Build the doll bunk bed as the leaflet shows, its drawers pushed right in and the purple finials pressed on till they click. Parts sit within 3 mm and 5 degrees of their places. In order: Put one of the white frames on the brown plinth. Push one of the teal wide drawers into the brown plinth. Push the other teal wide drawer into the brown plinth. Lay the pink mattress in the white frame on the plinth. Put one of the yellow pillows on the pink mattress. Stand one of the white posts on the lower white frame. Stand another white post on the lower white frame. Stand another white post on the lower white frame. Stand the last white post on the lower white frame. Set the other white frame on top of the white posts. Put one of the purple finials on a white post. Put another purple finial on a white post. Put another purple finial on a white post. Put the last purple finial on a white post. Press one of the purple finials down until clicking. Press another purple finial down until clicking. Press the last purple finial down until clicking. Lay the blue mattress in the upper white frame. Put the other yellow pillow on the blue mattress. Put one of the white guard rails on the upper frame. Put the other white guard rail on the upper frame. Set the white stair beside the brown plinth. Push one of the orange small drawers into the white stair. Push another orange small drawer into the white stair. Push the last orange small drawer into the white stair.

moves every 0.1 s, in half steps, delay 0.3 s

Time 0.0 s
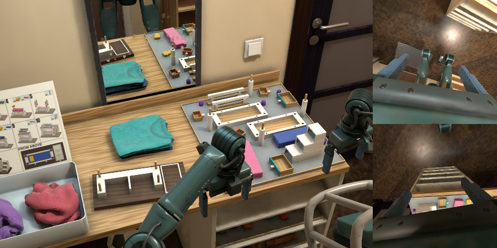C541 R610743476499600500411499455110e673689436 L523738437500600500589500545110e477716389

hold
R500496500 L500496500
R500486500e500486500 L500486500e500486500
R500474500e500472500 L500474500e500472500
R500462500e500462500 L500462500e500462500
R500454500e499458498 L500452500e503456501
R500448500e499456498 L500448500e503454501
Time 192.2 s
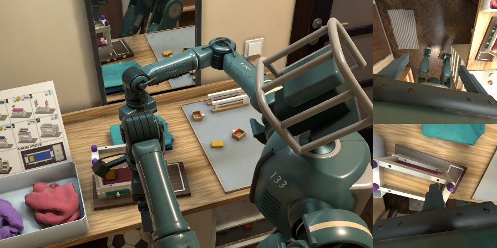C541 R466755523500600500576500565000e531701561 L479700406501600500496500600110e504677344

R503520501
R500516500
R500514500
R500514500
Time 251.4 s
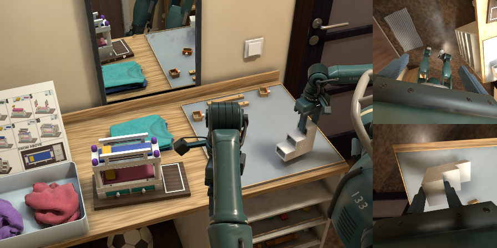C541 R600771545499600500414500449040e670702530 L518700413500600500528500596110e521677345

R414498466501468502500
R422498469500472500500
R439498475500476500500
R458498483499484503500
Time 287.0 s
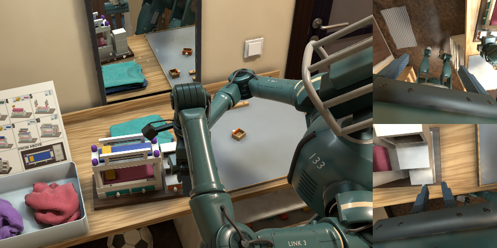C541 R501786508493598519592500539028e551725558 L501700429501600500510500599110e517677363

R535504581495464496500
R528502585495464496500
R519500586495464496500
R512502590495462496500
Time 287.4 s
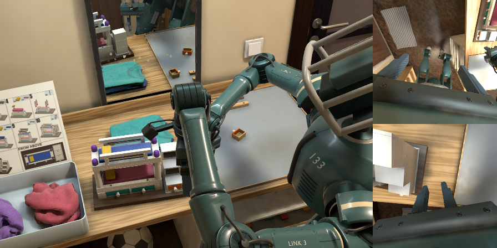C541 R511786522491599514580499560028e565721568 L501700429500600500510500599110e517677363

R506504591497462495500
R504502595498464497500
R505500596498464497500
R506498596497462495500
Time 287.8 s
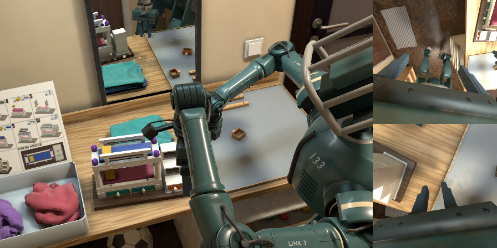C541 R514787543491599507558499581028e584714576 L501700429500600500510500599110e517677363

R508500595499462494500
R507502593500464496500
R506502596500462496500
R505500596499462494500
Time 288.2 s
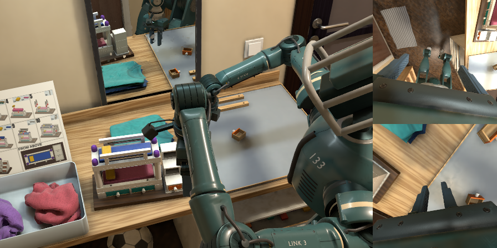C541 R516787564494600503534499594028e591710577 L501700429500600500510500599110e518677363

R504502599499462494500
R503502597500462496500
R504508592501464495500
R503516586501466495500e465508495
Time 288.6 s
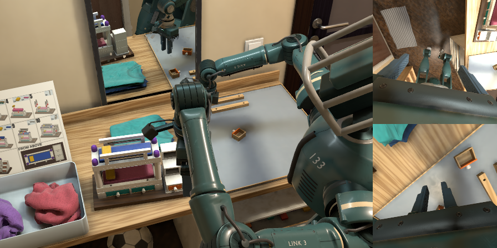C541 R517787584497600500507500600028e591710577 L501700429500600500510500599110e518677363

R502526564502474496500
R500532532502484499500
R502530508502494499500
R500516500
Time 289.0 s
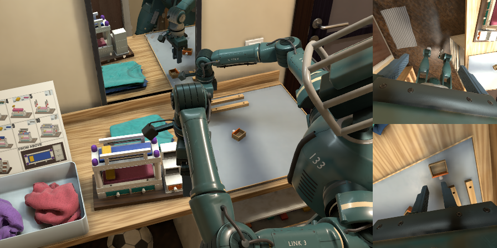C541 R518789601500600500486500599028e586712577 L501700429500600500510500600110e518677363

hold
hold
hold
R501514502
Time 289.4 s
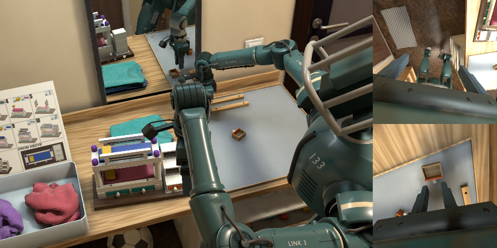C541 R518794603501600501481499598028e583714576 L501700429500600500510500599110e518677363

R501528502
R500530500
R499526498
R500522500
R503520501
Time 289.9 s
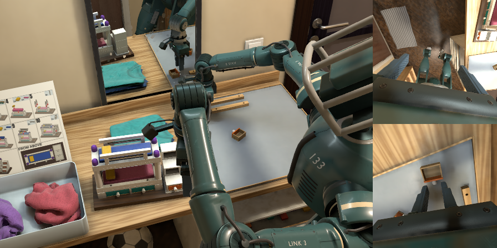C541 R518797603501600501481499598028e582715575 L501700429500600500510500599110e518677363

R500512500
hold
hold
hold
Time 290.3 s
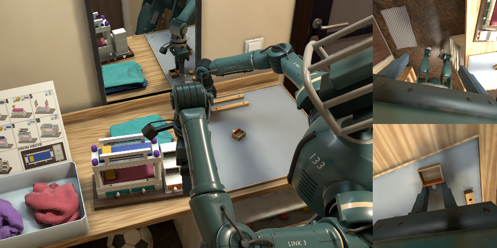C541 R518803603501600501481499598028e581717575 L501700429500600500510500599110e518677363

R500500500500500500472
hold
hold
hold
hold
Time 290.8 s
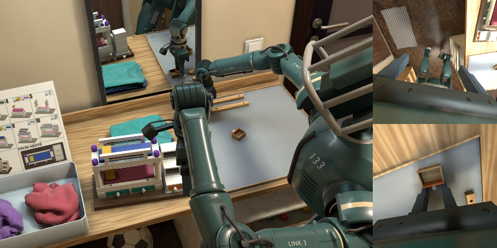C541 R518803603501600501481499598023e581717575 L501700429500600500510500599110e518677363

hold
R500488500
R500468500
R501454502
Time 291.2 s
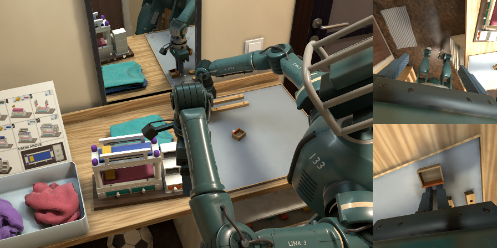C541 R518803603501600501481499598010e581717575 L501700429500600500510500599110e518677363

R503454501
R502466499
R500484500
hold
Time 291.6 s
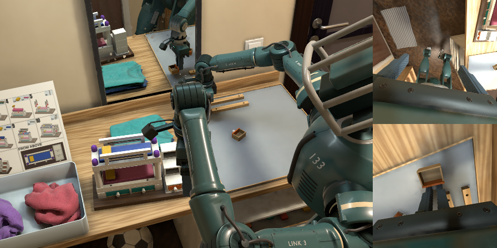C541 R518795603500600501481499598010e583714576 L501700429500600500510500599110e518677363

hold
hold
R497470490500508500500
R494442478500516500500
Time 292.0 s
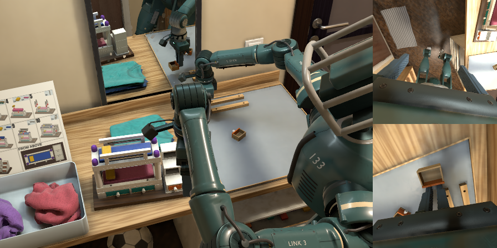C541 R518792603501600501481499598010e584713576 L501700429500600500510500599110e518677363

R489434460500524500500
R483442438500532500500
R478458425500536500500
R477470419500536500500
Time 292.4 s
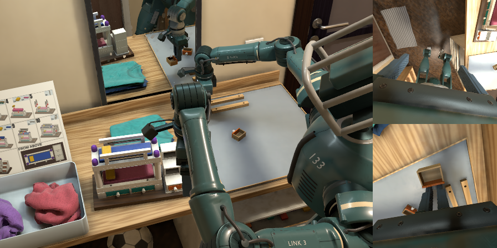C541 R517785600501600501489499599010e586711576 L501700429500600500510500599110e518677363

R476478417499536498500
R475480415499538498500
R476482417498538501500
R473482416498538501500
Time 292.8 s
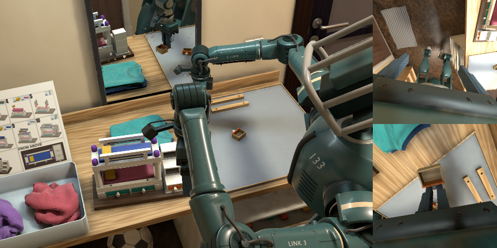C541 R512775582501600502519498598010e586709577 L501700429500600500510500599110e518677363

R473482416500536500500
R473482416500536500500
R475482415500538500500e459500489
R476482417499538498500
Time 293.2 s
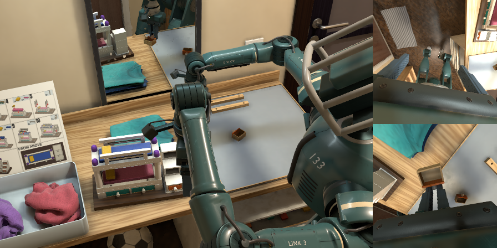C541 R507772566501600501542499591010e582710576 L501700429500600500510500599110e517677363

R476482417499536498500
R474482418500536500500
R474482418498538501500
R476484417498538501500
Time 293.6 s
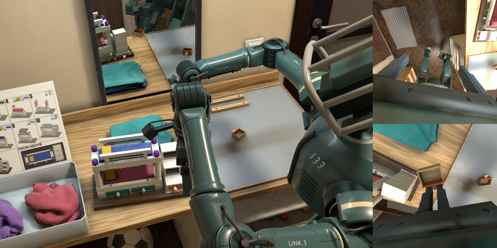C541 R501768546502600501567498574010e571711573 L501700429500600500510500599110e518677363

R476488417500536500500
R476490417500536500500
R475500420500536500500
R477510423500536500500e449506463
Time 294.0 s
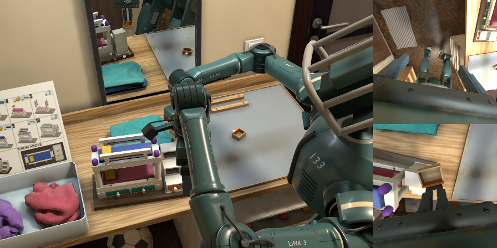C541 R495764528501600500585499553010e560713567 L501700429500600500510500599110e518677363

R480530433500536500500e457510465
R483548445498532501500
R490558467498524501500
R496554489500516500500
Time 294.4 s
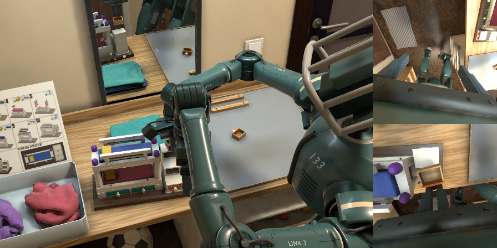C541 R490766512501600500596499528010e549714559 L501700429500600500510500599110e518677363

R496536509
R496518521
R497506518
hold
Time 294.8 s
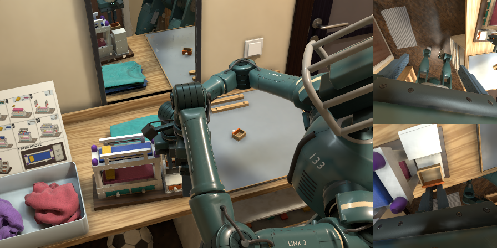C541 R489777508502600500599499516010e547719556 L501700429500600500510500599110e518677363

hold
hold
R501500502500494500500
R501502502500490500500
R504502502500488500500
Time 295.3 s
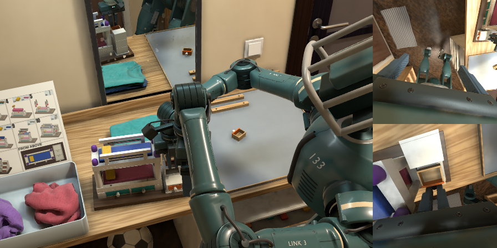C541 R488778510501600500599499516010e548719557 L501700429500600500510500599110e518677363

R502502503500490500500
R500500507
R499500510500498500500
R501500509
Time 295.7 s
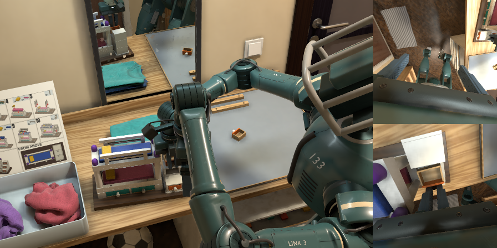C541 R489778511501600500597499523010e548719557 L501700429500600500510500599110e518677363

R503500505500502500500
R498500504500510500500
R492500507500518500500
R493500504500514500500
